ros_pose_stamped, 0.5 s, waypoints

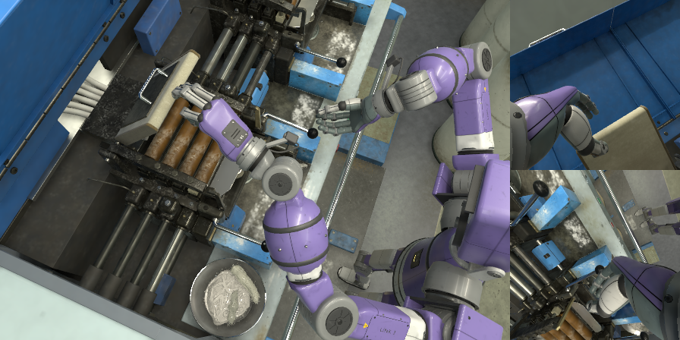R 436 -155 240, 91 39 -14, -12 -7 -99, 14, tips 15 32 124, 21 61 125, 4 61 125, -12 62 121. L 657 46 443, 91 -18 -38, -37 8 -93, 54, tips 15 -12 124, 24 -81 125, 6 -81 126, -10 -41 66. Base. Camera 385 346 1067, 16 -34 -93, -92 -40 -1
right_pose: {position: {x: 0.4360, y: -0.1547, z: 0.2399}, orientation: {x: -0.632, y: 0.412, z: -0.366, w: 0.545}}
right_gripper: {position: 0.0137}
right_thumb: {thumb_x: 0.0146, thumb_y: 0.0322, thumb_z: 0.1242}
right_index: {index_x: 0.0209, index_y: 0.0610, index_z: 0.1250}
right_middle: {middle_x: 0.0043, middle_y: 0.0610, middle_z: 0.1249}
right_ring: {ring_x: -0.0121, ring_y: 0.0621, ring_z: 0.1213}
left_pose: {position: {x: 0.6567, y: 0.0459, z: 0.4432}, orientation: {x: -0.525, y: 0.643, z: -0.430, w: 0.354}}
left_gripper: {position: 0.0537}
left_thumb: {thumb_x: 0.0150, thumb_y: -0.0123, thumb_z: 0.1244}
left_index: {index_x: 0.0236, index_y: -0.0810, index_z: 0.1253}
left_middle: {middle_x: 0.0060, middle_y: -0.0810, middle_z: 0.1255}
left_ring: {ring_x: -0.0100, ring_y: -0.0406, ring_z: 0.0661}
base: {forward: 0.0000, left: 0.0000, turn_left: 0.000}

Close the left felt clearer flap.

right_pose: {position: {x: 0.4008, y: -0.2083, z: 0.2676}, orientation: {x: -0.631, y: 0.435, z: -0.365, w: 0.528}}
right_gripper: {position: 0.0136}
right_thumb: {thumb_x: 0.0146, thumb_y: 0.0323, thumb_z: 0.1242}
right_index: {index_x: 0.0209, index_y: 0.0606, index_z: 0.1250}
right_middle: {middle_x: 0.0044, middle_y: 0.0602, middle_z: 0.1246}
left_pose: {position: {x: 0.6575, y: 0.0472, z: 0.4428}, orientation: {x: -0.526, y: 0.640, z: -0.431, w: 0.358}}
left_thumb: {thumb_x: 0.0151, thumb_y: -0.0121, thumb_z: 0.1244}
left_index: {index_x: 0.0236, index_y: -0.0811, index_z: 0.1254}
left_ring: {ring_x: -0.0100, ring_y: -0.0406, ring_z: 0.0662}
